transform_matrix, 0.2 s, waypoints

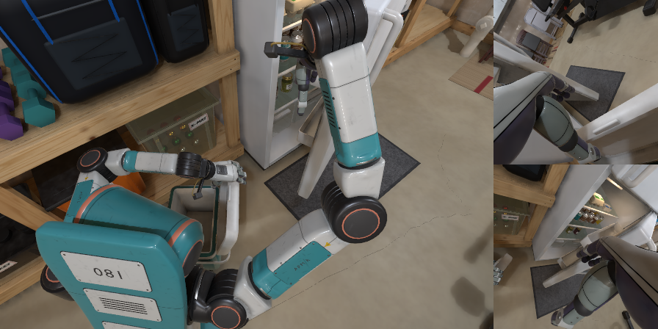R 564 -311 1069, -5 0 -100, 100 0 -5, 93, tips 15 -10 122, 21 103 119, 4 105 123, -13 105 119, -28 101 98. L 550 -116 637, 21 2 -98, -29 96 -4, 93, tips 15 10 122, 21 -103 119, 4 -105 123, -13 -106 119, -28 -102 98. Camera 90 -256 1458, 56 9 -83, 13 -99 -2
right matrix: 0.002 0.999 -0.054 0.564 1.000 -0.002 0.000 -0.311 0.000 -0.054 -0.999 1.069; gripper: 0.093; thumb: 0.015 -0.010 0.122; index: 0.021 0.103 0.119; middle: 0.004 0.105 0.123; ring: -0.013 0.105 0.119; little: -0.028 0.101 0.098
left matrix: -0.933 -0.291 0.213 0.550 -0.293 0.956 0.020 -0.116 -0.209 -0.044 -0.977 0.637; gripper: 0.093; thumb: 0.015 0.010 0.122; index: 0.021 -0.103 0.119; middle: 0.004 -0.105 0.123; ring: -0.013 -0.106 0.119; little: -0.028 -0.102 0.098

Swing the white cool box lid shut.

right matrix: 0.001 0.999 -0.053 0.564 1.000 -0.001 0.000 -0.311 0.000 -0.053 -0.999 1.069
left matrix: -0.958 -0.180 0.223 0.539 -0.188 0.982 -0.018 -0.132 -0.216 -0.059 -0.975 0.594
